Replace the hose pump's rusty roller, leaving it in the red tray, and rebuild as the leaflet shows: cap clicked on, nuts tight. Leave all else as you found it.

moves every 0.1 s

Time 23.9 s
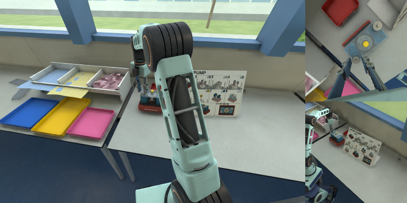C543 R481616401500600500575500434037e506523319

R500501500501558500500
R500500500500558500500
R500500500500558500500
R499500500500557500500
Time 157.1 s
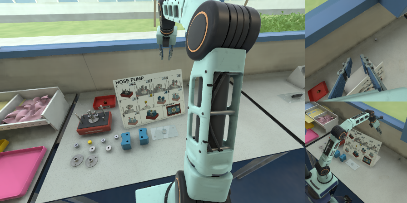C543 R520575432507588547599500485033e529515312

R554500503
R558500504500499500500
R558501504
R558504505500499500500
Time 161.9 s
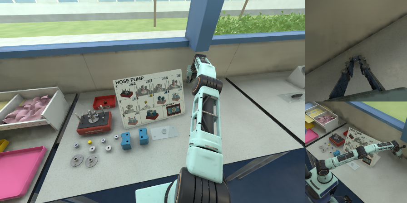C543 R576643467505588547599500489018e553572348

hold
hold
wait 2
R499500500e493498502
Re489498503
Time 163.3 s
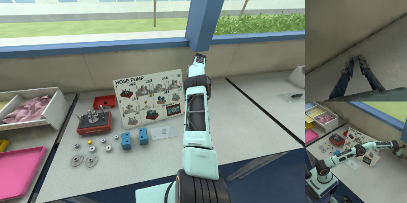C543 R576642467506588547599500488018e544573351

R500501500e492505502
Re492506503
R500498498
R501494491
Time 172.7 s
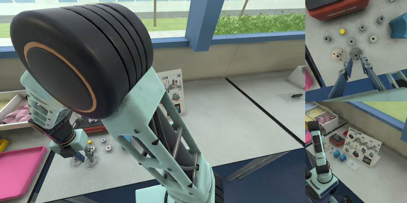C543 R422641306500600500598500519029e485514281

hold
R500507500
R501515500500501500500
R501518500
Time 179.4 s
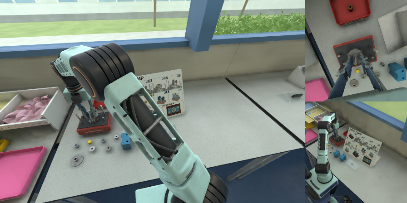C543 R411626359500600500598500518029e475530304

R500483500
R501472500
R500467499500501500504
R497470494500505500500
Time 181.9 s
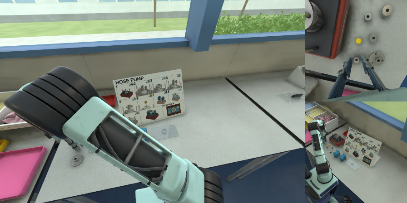C543 R396649326500600500566500425033e461534287

R500506500
R500502500
hold
R500500500500501500476
hold
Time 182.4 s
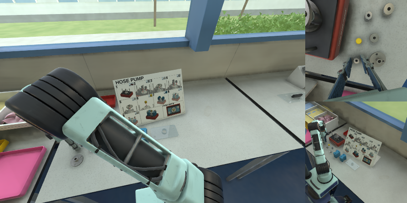C543 R396650326500600500565500424033e461535287

R500500500500500500500
hold
hold
hold
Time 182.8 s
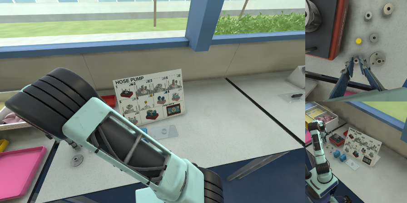C543 R396650326500600500565500424019e461535287

R500499500
R500494500
R500487500
R500483500
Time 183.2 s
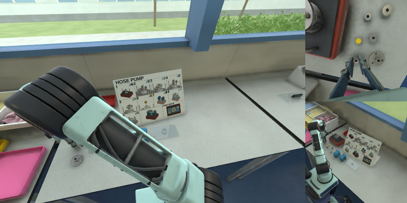C543 R396647326500600500565500424019e462533287

R500484500
R500491499
R500496500
hold
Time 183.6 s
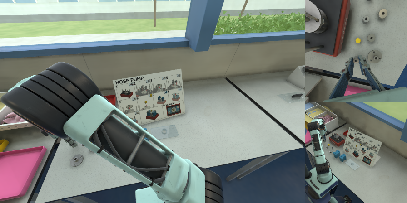C543 R396643326500600500565500424019e463532286

hold
R500493500
R500484500
R502469503
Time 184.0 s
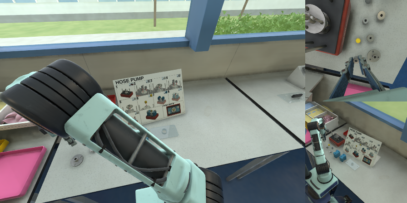C543 R396638326500600500565500424019e464530286

R504457507
R507450513
R511451520
R516457531
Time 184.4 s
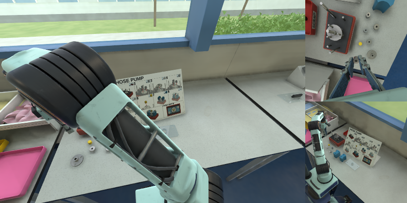C543 R400617333500600500566501424019e470525286

R519466538
R522477545
R524487548
R524495549
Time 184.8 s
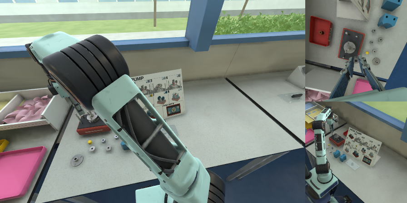C543 R409608353500600500566500424019e474524294

R521501542
R515506530
R509507517
R504505507
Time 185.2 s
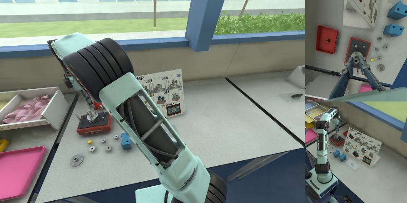C543 R415611364500600500566500424019e475527301

hold
hold
hold
hold
R500506500e496502498
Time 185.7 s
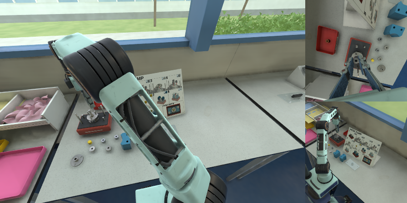C543 R415611365500600500565500424019e475527301

R500513500
R499519500
R500519500
R500515500
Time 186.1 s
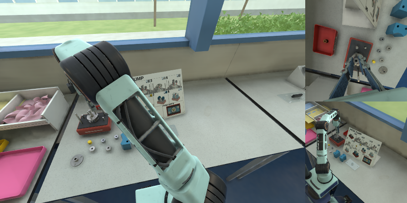C543 R415618365500600500565500424019e473529301

R500510500
R500512500
R500515500
R500514501
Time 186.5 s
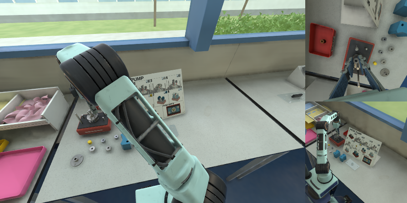C543 R415624365500600500565500424019e473530302

R500510500
R500507500
R500504500
R500502500
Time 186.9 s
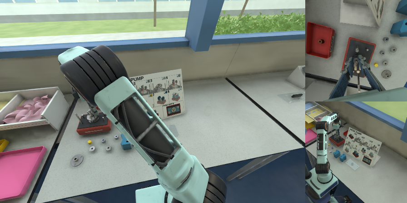C543 R415627365500600500565500424019e472531302

hold
hold
R500501500500500500514
hold
hold
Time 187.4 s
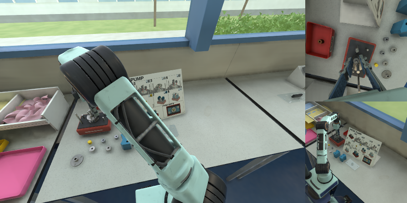C543 R415627365500600500565500424031e472531302

hold
hold
hold
R500496500
R500489500
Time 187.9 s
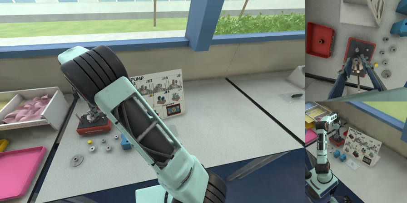C543 R415626364500600500565500424033e472531302

R500479500
R500471500
R501468499500499500500
R503473498500496500500
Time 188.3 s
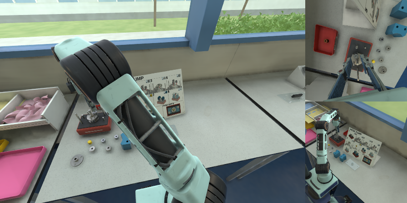C543 R415614364500600501566501425033e474528301

R507481494500486500500
R514487488499472499500
R521493483499460499500
R525496479500451500500
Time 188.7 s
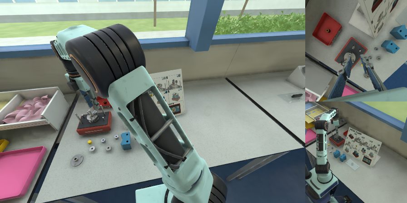C543 R422609359500600500593500464033e481521298

R527499477500448500500
R527502477500448499500
R527506478499447499500
R528510477499447499500
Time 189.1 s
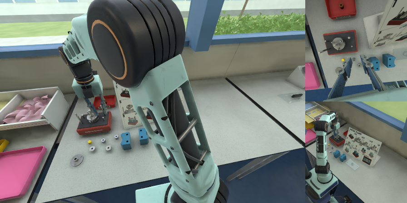C543 R434610349499600500591500541033e494512292

R527517478499448499500
R526526478500448499500
R523536481500455499500
R516542487500468500500
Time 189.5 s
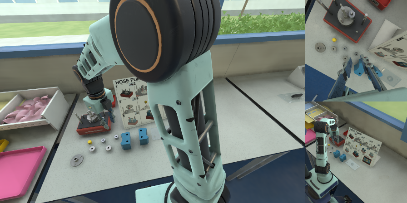C543 R444623340500600501544499590033e502509289

R508539493499481500500
R504528496499492499500
R502514499500498499500
R500505500
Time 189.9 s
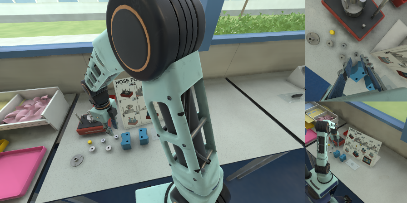C543 R446633339500600500532500595033e500510292

hold
hold
R501508500
R502517499
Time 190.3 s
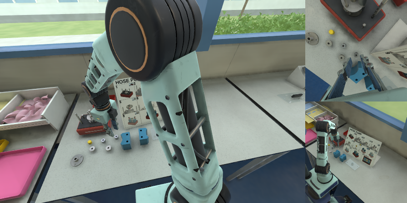C543 R446636339500600500533500595033e499511293

R501527500
R500532500
R500528500
R500519500
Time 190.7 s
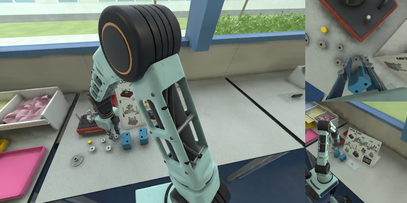C543 R447648338501600500533500595033e494515298

R500510500
R500505500
hold
hold
R500500500500500500477
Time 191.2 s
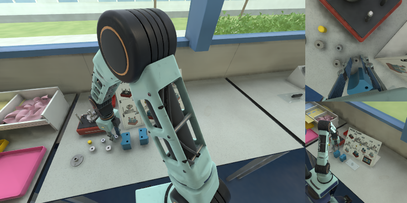C543 R447650338500600500533500595033e493516299

hold
hold
hold
hold
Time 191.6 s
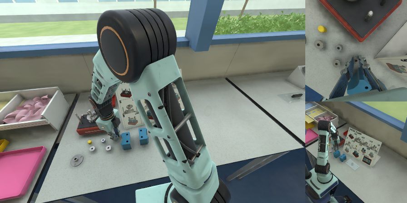C543 R447650338500600500533500595019e493516299

hold
R500499500
R500494500
R500487500
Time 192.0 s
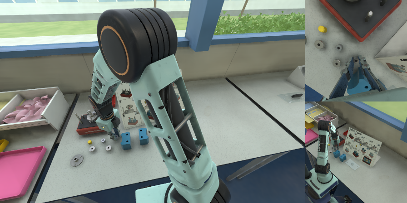C543 R447649338500600500533500595018e494515299

R500483500
R500484500
R500490500
hold
